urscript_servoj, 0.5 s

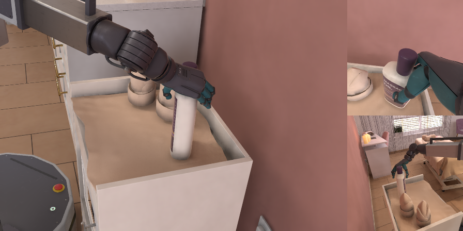R joints 97 86 177 46 -66 -37, 119 -717 186, 43 14 -89, 44 -89 8, 82, tips 15 -1 122, 21 96 121, 4 96 123, -12 97 120, -28 96 101. Torso joints 635. Camera -680 -1023 708, 76 32 -57, 43 -90 7
servoj([1.6883, 1.4940, 0.177, 0.8042, -1.1561, -0.6479])
rq_move(30)
set_thumb([0.015, -0.001, 0.122])
set_index([0.021, 0.096, 0.121])
set_middle([0.004, 0.096, 0.123])
set_ring([-0.012, 0.097, 0.120])
set_little([-0.028, 0.096, 0.101])
set_torso([0.635])

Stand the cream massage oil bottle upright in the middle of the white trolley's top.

servoj([1.6854, 1.4873, 0.177, 0.8046, -1.1489, -0.6509])
rq_move(86)
set_thumb([0.015, 0.011, 0.122])
set_index([0.021, 0.086, 0.123])
set_middle([0.004, 0.084, 0.123])
set_ring([-0.012, 0.085, 0.120])
set_little([-0.028, 0.087, 0.105])
